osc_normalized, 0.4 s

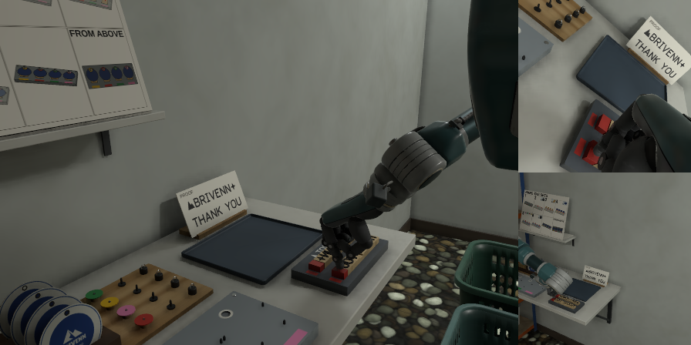R 301 -250 44, 0 0 -100, 100 -9 0, 0, tips 21 44 80, 17 47 124, 6 44 75, -10 40 66, -22 39 60. Base. Camera 87 390 412, 49 -83 -29, -87 -50 -3

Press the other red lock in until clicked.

[-0.001, 0.000, -0.020, 0.000, 0.000, 0.000, 1.00, 0.000, 0.000, 0.000, 0.000, 0.000, 0.000, 0.000, 0.000, 0.000, 0.000, 0.000, 0.000, 0.000, 0.000, 0.000, 0.000, 0.000, 0.000]
